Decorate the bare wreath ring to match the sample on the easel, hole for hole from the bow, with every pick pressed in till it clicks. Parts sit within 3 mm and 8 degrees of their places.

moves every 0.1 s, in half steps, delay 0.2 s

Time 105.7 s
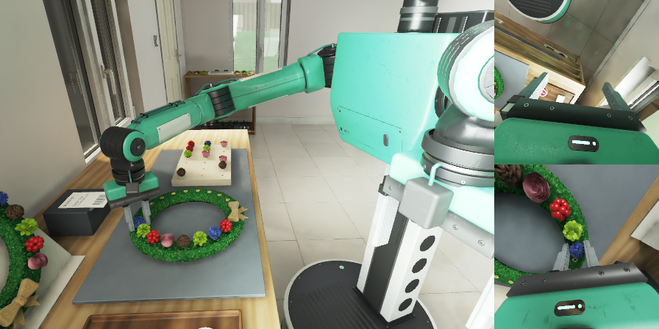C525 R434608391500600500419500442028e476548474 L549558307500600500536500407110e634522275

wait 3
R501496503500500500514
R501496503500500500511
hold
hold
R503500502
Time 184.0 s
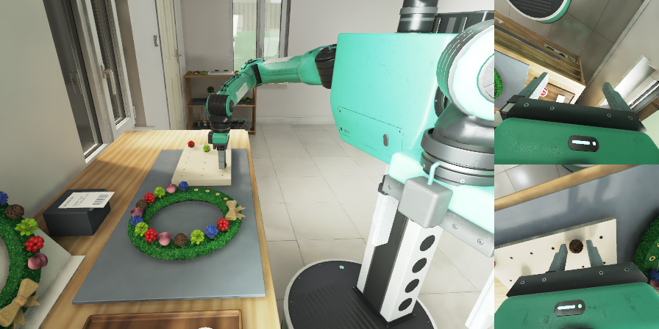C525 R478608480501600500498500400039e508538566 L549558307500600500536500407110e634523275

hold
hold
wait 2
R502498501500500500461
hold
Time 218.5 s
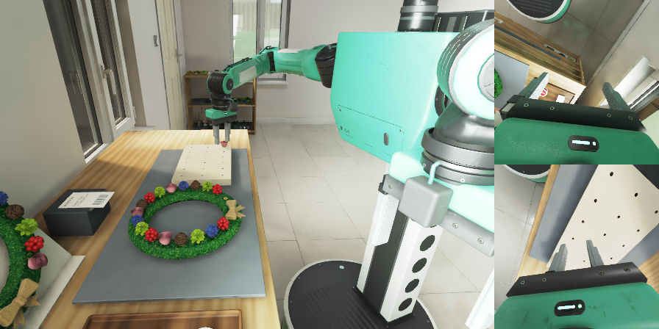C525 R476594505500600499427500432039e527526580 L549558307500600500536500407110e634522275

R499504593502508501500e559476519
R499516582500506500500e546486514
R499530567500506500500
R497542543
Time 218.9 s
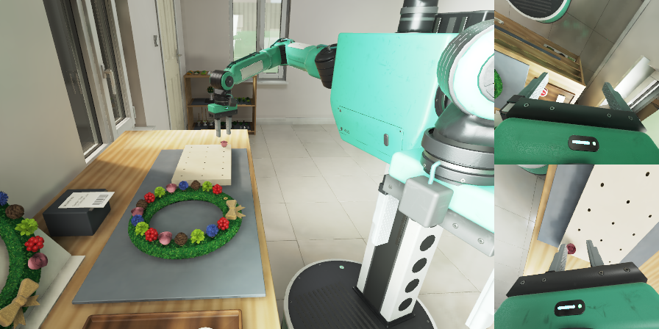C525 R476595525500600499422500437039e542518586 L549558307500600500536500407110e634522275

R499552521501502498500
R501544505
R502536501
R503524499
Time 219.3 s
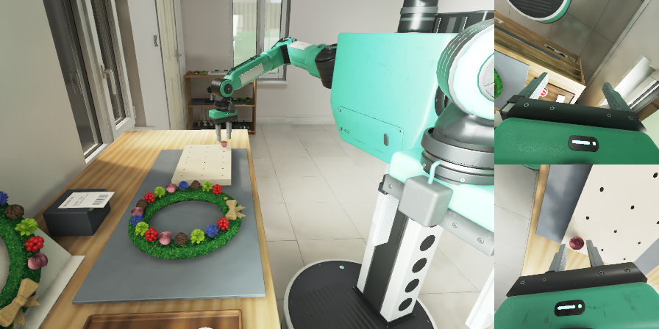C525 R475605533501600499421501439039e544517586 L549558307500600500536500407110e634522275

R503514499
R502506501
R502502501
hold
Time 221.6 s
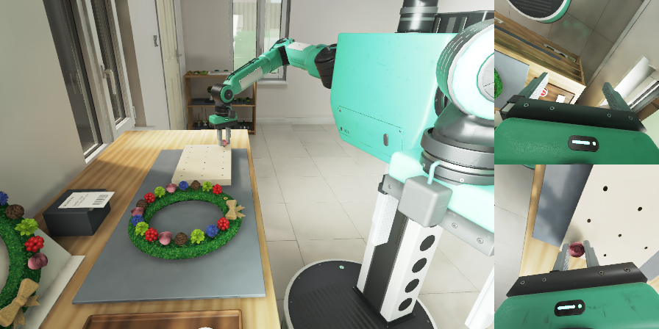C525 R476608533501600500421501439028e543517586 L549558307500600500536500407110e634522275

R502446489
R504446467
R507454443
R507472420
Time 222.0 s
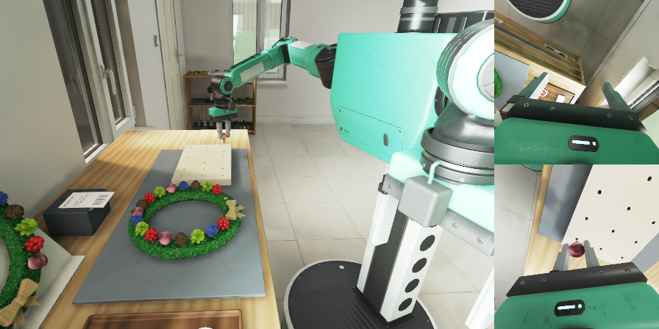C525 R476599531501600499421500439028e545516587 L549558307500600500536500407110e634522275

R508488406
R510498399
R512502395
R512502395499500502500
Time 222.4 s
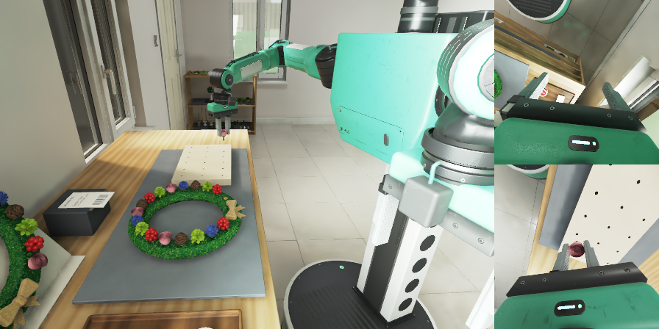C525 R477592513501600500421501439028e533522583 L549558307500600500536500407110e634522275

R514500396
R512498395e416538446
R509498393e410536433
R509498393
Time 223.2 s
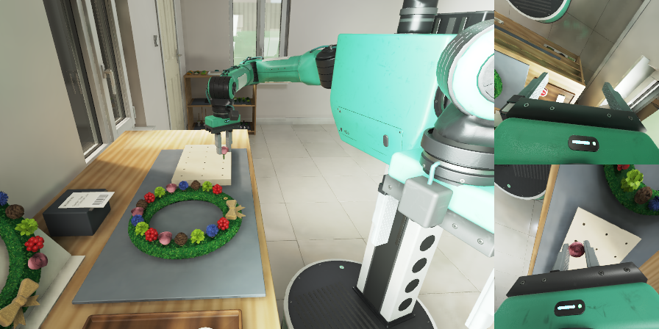C525 R480593472500600500421500439028e503537562 L549558307500600500536500407110e634523275

R512496400e439522404
R512496407e449516408
R513498414e457514413
R514504424
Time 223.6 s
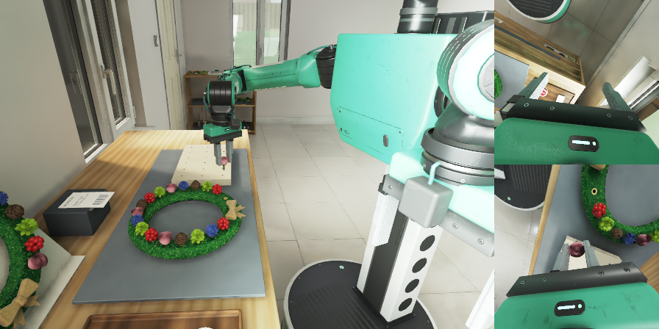C525 R482593450501600500421500439028e489543542 L549558307500600500536500407110e634523275

R512508430
R508516444
R506522459
R504526479
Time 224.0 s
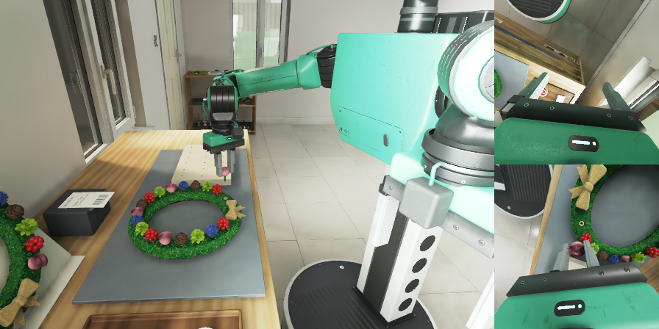C525 R485594431500600500421500439028e480547522 L549558307500600500536500407110e634523275

R501526494
R502516501
hold
hold
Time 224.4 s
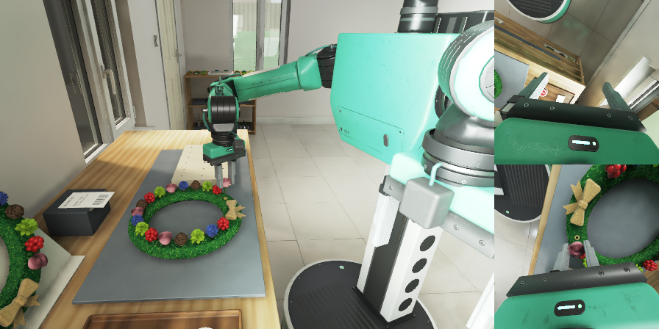C525 R485599427501600500421500439028e480550519 L549558307500600500536500407110e634523275

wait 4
R501500503
hold
hold
R501498503
hold
hold
R501502503
R499506502
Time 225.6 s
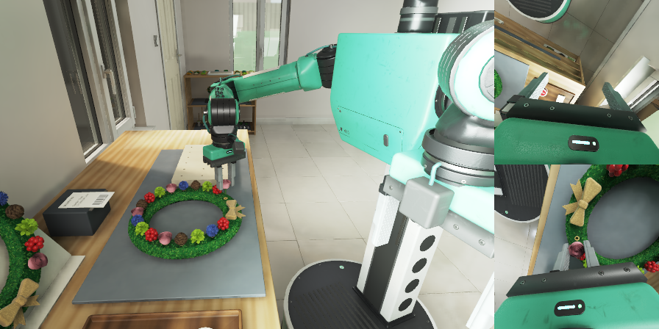C525 R485600427500600499421500439028e480550520 L549558307500600500536500407110e634523275

R499508502
R500508500
R500510500
R499510502
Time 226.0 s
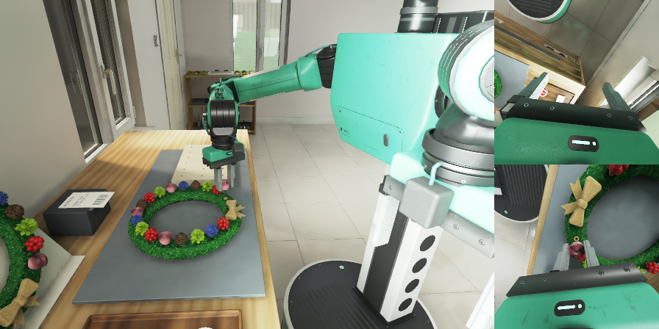C525 R485601427500600500421500439028e480551520 L549558307500600500536500407110e634523275

R501510503
R501510503
R501510503
R501510503
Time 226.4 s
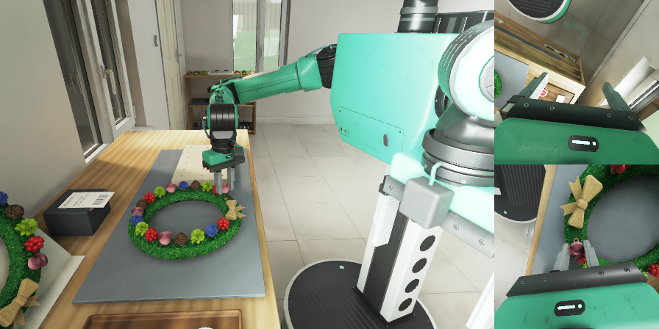C525 R485604427501600499421500439028e481552520 L549558307500600500536500407110e634523275

R501512503
R499512502
R499510502
R499510502
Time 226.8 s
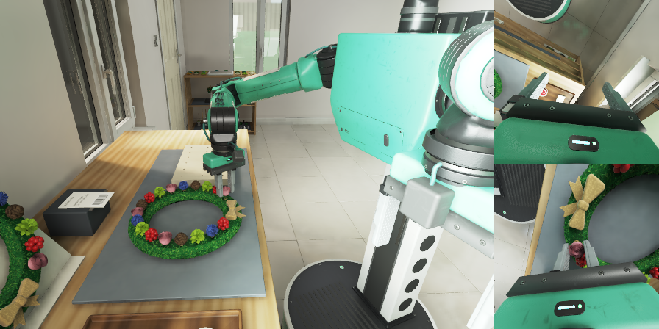C525 R485605427501600499421500439028e481553520 L549558307500600500536500407110e634523275

R499508502
R499506502
R499504502
R499504502
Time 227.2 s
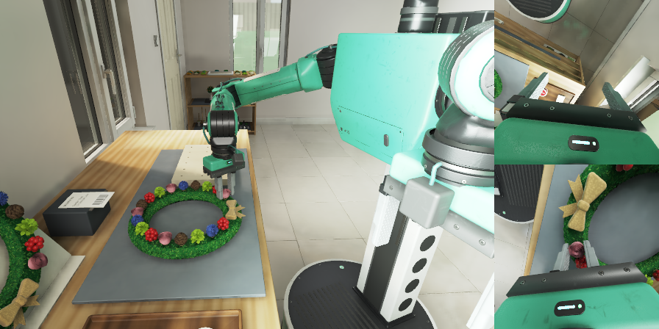C525 R485607427501600500421500439028e481554520 L549558307500600500536500407110e634523275

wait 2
R499498502
R499494502
R499492502
hold
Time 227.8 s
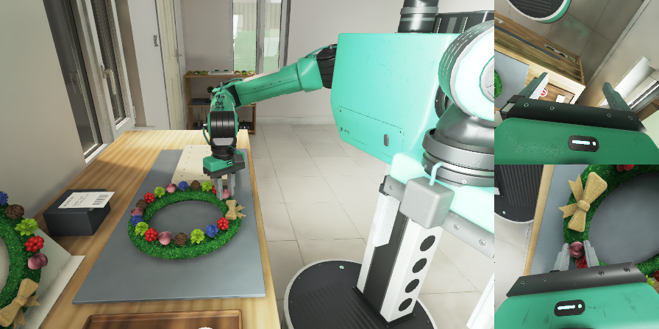C525 R485608427501600500421501439028e481554520 L549559307500600500536500407110e634523275

hold
hold
hold
hold
hold
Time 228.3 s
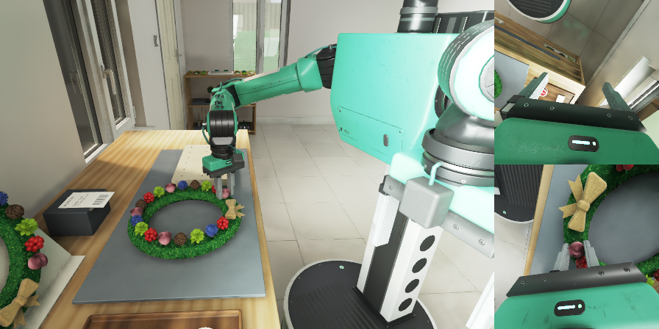C525 R485607427501600500421501439028e481554519 L549558307500600500536500407110e634523275

R502498501499500502514
R502498501499500502511
hold
hold
hold
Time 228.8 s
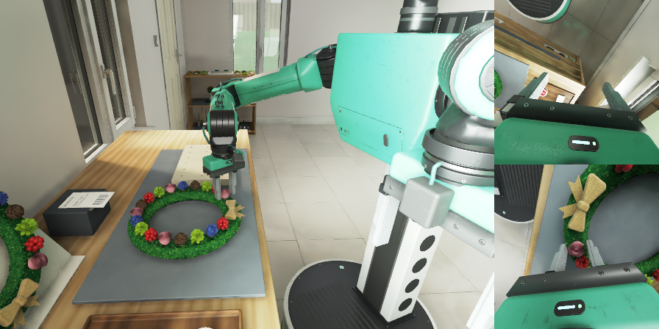C525 R485607427501600500421500439039e481554519 L549558307500600500536500407110e634523275

hold
R502488501
R502476501e495484497
R502464501
R501458503
R502452504500494500500
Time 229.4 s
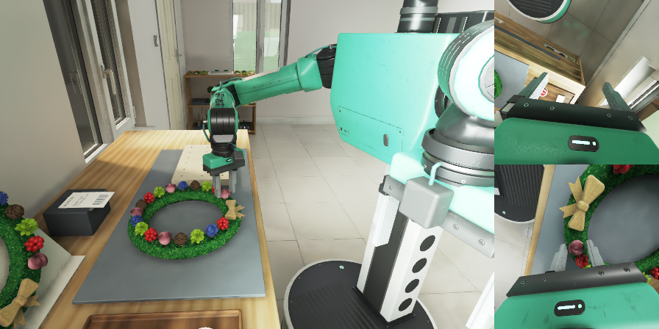C525 R485605426500600499421500439039e481553519 L549558307500600500536500407110e634522275

R506450506500486500510
R507450507500476500500
R509452508500468500513
R509456508500466500500
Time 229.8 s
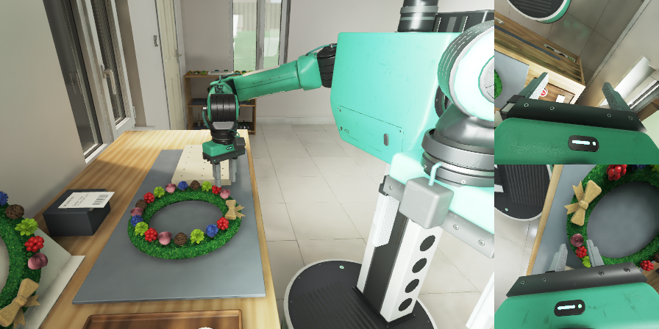C525 R485595427500600500424500435047e480548519 L549558307500600500536500407110e634522275

R508458510500466500510
R510460511500466500500
R510460511500464500510
R510462511501464498500
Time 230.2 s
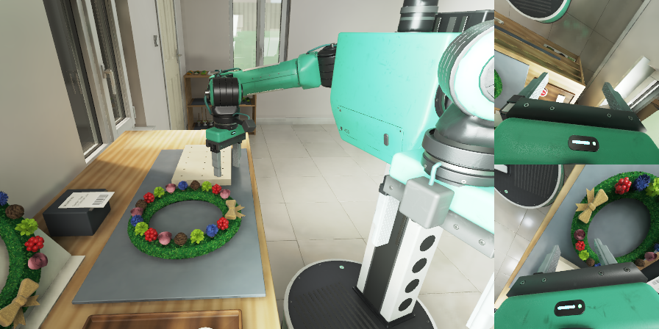C525 R487586428500600500441500419070e478543520 L549558307500600500536500407110e634522275

R508464510500466500510e496474502
R510466511500466500500
R512468512500466500510
R510470511500466500500
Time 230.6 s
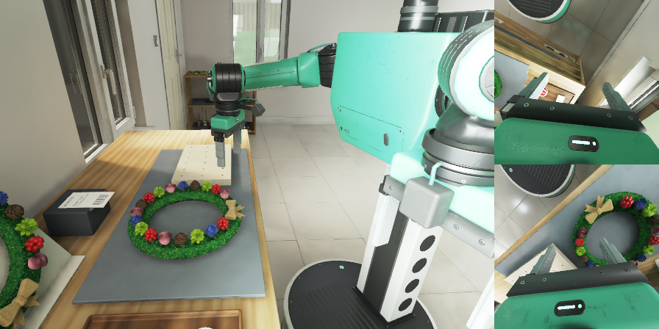C525 R489577430500600500467500406090e478537521 L549558307500600500536500407110e634522275

R509472508500466500510
R509474508500466500500
R513476510500466500500e499472506
R512478512500466500500e499460509
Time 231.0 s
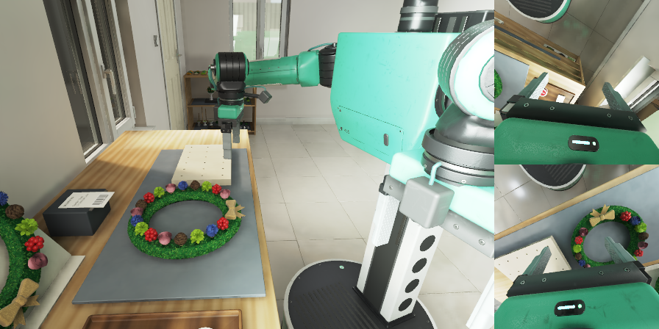C525 R490571432500600500492500400110e478535522 L549558307500600500536500407110e634522275

R511478513500464500500e501466510
R510480511500464500500
R509480508500466500500
R509486508501474498500
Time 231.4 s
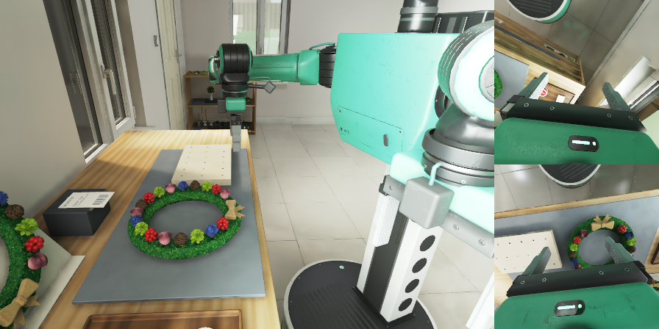C525 R492567433500600500514500401110e478529524 L549558307500600500536500407110e634522275

R507488507501480498500
R504494505500490500500
R502496504
hold
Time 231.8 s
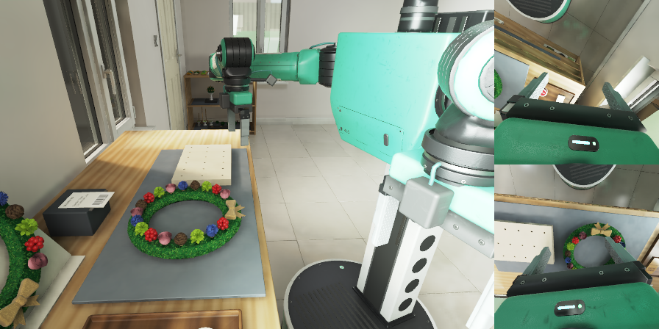C525 R494564435501600501534500406110e478527524 L549558307500600500536500407110e634522275

hold
hold
hold
hold
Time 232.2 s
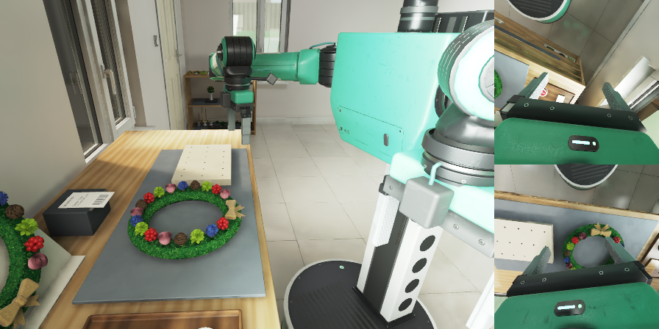C525 R494564435501600500535500406110e478527524 L549558307500600500536500407110e634522275

hold
hold
hold
hold
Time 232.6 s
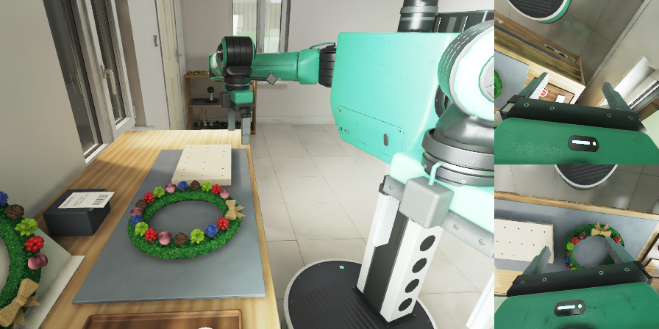C525 R494564435501600500535500406110e478527524 L549558307500600500536500407110e634522275

done
